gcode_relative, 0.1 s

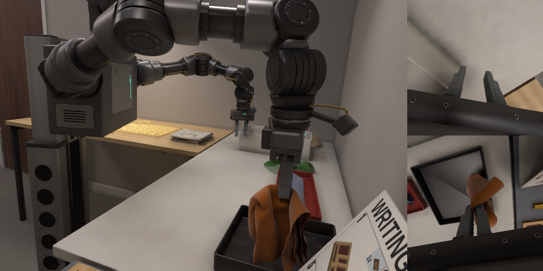R 608 -506 966, 6 6 -100, -33 -94 -8, 7. L 603 370 881, -1 0 -100, -96 -27 1, 34. Base. Camera 475 -973 1161, -4 98 -22, 100 5 5

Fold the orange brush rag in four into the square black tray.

T1 G91 G1 X-1.7 Y-4.5 Z-1.8 A-0.9 B0.3 C0.2 S4.9
